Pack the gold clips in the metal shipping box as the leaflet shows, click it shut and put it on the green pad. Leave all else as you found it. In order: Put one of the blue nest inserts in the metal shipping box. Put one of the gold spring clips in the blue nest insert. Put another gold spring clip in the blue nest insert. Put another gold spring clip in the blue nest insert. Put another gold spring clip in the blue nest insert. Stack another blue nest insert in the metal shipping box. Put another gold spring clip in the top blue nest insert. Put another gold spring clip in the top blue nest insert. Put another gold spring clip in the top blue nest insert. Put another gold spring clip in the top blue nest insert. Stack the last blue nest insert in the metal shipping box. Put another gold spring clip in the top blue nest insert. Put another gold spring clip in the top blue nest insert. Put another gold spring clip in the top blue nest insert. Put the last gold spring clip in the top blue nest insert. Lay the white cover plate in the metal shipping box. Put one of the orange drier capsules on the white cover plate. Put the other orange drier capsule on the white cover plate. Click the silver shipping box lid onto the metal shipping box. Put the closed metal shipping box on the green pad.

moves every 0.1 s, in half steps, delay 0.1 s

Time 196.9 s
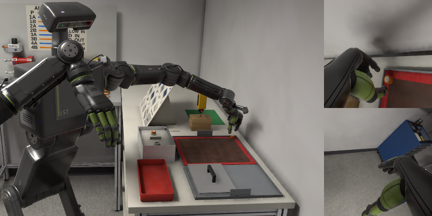C519 R463598475500600500574500433096t515488623i521606624m504606625r487607622l472604602e389590458 L598679685490599510428499430021t515478624i515428625m507457574r490460566l479461560e512604667

L497528501
L496518500
L496506500
hold
hold
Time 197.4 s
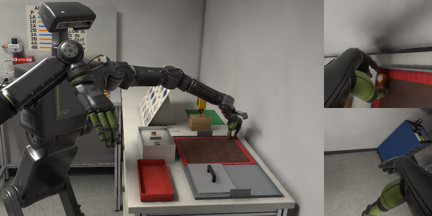C519 R463598475500600500574500433096t515488623i521606624m504606625r487607622l472604602e389590458 L598683685491599510429501429021t515478624i515428625m507457574r490460566l479461560e513606666

hold
L496500498499502502500
R497498501 L496502498t500494500i499505500
Lt500488500i500511500
Lt500488500
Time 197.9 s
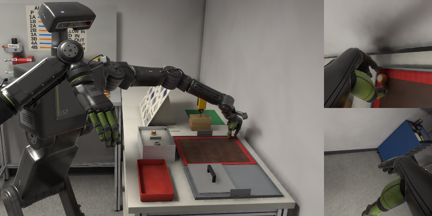C519 R464598476500600500574500433096t515488623i521606624m504606625r487607622l472604602e389590458 L598684685490599510428500430014t515474624i515432625m507457574r490460566l479461560e513607666

Lt500498500i500504500
Lt501497499i501504499m499500499r500500499l500500499
Lt501492497i502509497m500500497r500500497l500500497
L497492501t501488496i502511496l501500497
L497470501i501510497m500500497r500500497l501499497
